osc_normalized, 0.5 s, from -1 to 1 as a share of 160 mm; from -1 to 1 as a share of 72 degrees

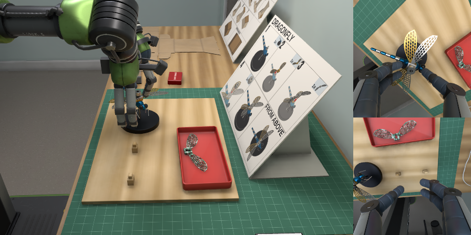R 490 -226 159, 0 0 -100, -1 -100 0, 32, tips 0 -25 145, 12 24 147, -12 24 147. L 496 -40 124, 0 -1 -100, 72 -70 0, 39, tips 0 28 145, 12 -28 146, -12 -28 147. Base. Camera 569 -835 544, 3 84 -54, 100 -4 0

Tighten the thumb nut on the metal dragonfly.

[0.000, 0.000, 0.000, 0.000, 0.000, 0.000, 0.48, 0.000, 0.000, 0.000, 0.000, 0.000, 0.000, 0.000, 0.000, 0.000, -0.001, -0.002, -0.014, 0.002, 0.001, 0.002, 0.54, 0.000, -0.023, 0.002, 0.000, 0.035, 0.000, 0.000, 0.030, -0.001, 0.000, 0.000, 0.000]
